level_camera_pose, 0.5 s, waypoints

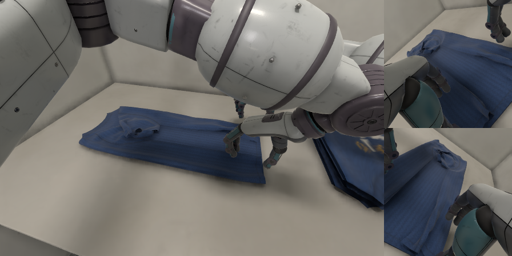R 237 342 488, -1 100 0, -97 -1 26, 70, tips 22 13 153, 30 103 155, 6 103 155. L 167 339 286, -1 100 0, 84 1 -55, 70, tips 21 -13 153, 30 -103 154, 6 -103 154. Base. Head 0 40. Camera 1246, 0 64 77, 100 0 0
R559585372499600500403499526070t500500500i500500500m500500500 L542585321499600500584501445070t500500500i500500500m500500500 B500500500 E500500

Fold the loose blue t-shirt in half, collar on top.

Rt500501500 L545585321500600499586500449070
